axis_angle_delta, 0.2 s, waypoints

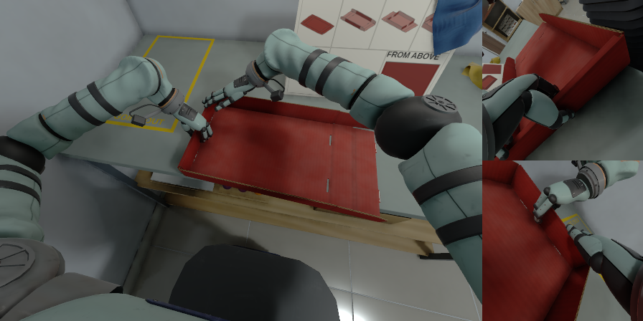R 571 137 817, -2 12 -99, -17 98 12, 24, tips 46 87 63, 23 120 81, 4 128 86. L 466 217 800, 1 8 -100, 5 100 8, 3, tips 13 -30 103, 18 -45 104, 5 -46 104. Base. Head 12 48. Camera 199 17 1237, 44 14 -89, 20 -98 -5

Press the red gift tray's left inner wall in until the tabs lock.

right position: 0.0 0.0 -0.3; gripper: 2.4; thumb: 0.0 0.0 0.0; index: 0.0 0.1 -0.1; middle: 0.0 0.0 0.0
left position: 0.0 0.1 -0.3; rotation: 0.68 0.57 -0.46 0.1; gripper: 0.0; thumb: 0.4 -2.8 -1.4; index: -0.2 2.1 -1.3; middle: 0.0 0.6 -0.3
head: -0.2 0.0
